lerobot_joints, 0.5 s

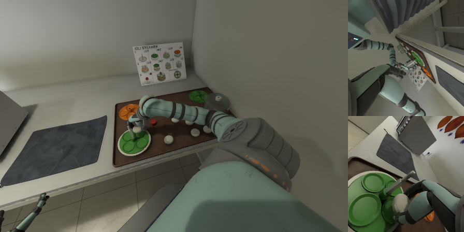R joints 28 45 -30 116 69 -89 47, 446 -172 1063, 1 -1 -100, 87 49 1, 44, tips 13 11 105, 18 67 105, 4 67 105. L joints -8 74 -16 127 -37 27 0, 369 224 1140, 90 -38 -21, 39 92 0, 81, tips 13 10 103, 18 -89 104, 3 -90 105. Torso joints 418. Base. Head -44 47. Camera 52 -55 1551, 49 -47 -73, -69 -72 0
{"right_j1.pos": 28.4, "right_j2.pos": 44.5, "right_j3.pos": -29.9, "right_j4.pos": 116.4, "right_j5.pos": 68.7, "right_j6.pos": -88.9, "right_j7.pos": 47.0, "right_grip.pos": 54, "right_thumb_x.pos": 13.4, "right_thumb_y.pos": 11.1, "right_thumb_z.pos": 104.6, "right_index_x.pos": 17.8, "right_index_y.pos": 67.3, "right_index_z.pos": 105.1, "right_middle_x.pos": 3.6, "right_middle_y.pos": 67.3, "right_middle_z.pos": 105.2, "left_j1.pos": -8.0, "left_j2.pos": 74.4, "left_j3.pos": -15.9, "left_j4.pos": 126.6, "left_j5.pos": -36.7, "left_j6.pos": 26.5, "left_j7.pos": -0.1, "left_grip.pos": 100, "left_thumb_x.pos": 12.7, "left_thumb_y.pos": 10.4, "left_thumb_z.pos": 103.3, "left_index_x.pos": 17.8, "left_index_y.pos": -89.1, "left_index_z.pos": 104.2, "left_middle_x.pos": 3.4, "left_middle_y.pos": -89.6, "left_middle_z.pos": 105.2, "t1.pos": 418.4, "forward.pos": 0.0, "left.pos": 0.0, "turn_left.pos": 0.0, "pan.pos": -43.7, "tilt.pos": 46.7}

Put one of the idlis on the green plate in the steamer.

{"right_j1.pos": 25.7, "right_j2.pos": 43.3, "right_j3.pos": -30.8, "right_j4.pos": 114.6, "right_j5.pos": 64.6, "right_j6.pos": -85.0, "right_j7.pos": 44.1, "right_grip.pos": 36, "right_thumb_x.pos": 13.8, "right_thumb_y.pos": 21.2, "right_thumb_z.pos": 103.7, "right_index_x.pos": 17.8, "right_index_y.pos": 61.3, "right_index_z.pos": 105.1, "right_middle_x.pos": 3.6, "right_middle_y.pos": 63.2, "right_middle_z.pos": 104.2, "left_j1.pos": -8.0, "left_j2.pos": 74.4, "left_j3.pos": -15.8, "left_j4.pos": 126.5, "left_j5.pos": -36.7, "left_j6.pos": 26.6, "left_j7.pos": -0.1, "left_grip.pos": 100, "left_thumb_x.pos": 12.7, "left_thumb_y.pos": 10.3, "left_thumb_z.pos": 103.3, "left_index_x.pos": 17.8, "left_index_y.pos": -89.0, "left_index_z.pos": 104.3, "left_middle_x.pos": 3.4, "left_middle_y.pos": -89.5, "left_middle_z.pos": 105.3, "t1.pos": 418.4, "forward.pos": 0.0, "left.pos": 0.0, "turn_left.pos": 0.0, "pan.pos": -43.7, "tilt.pos": 46.7}
